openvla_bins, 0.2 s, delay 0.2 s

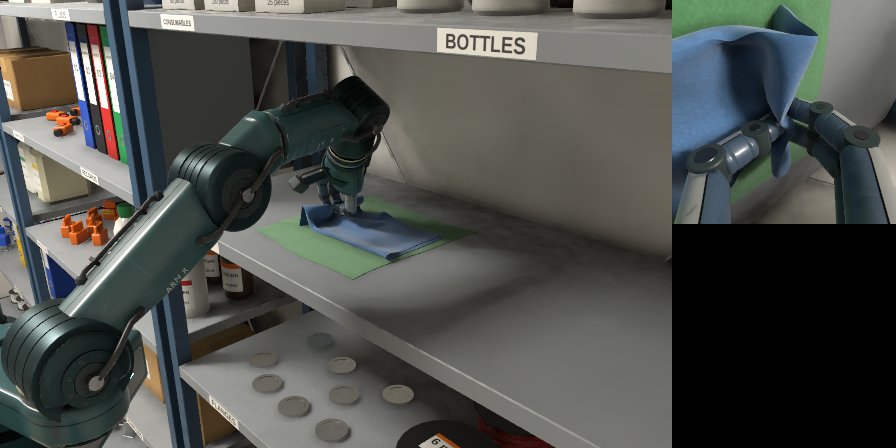R -1 -30 1052, -13 53 84, -53 -75 40, 0, tips 0 -5 119, 10 7 122, -10 6 122. Camera 1666, -4 -93 -36

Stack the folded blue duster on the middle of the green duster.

128 127 128 128 128 128 0 128 128 128 128 128 128 128 128 128
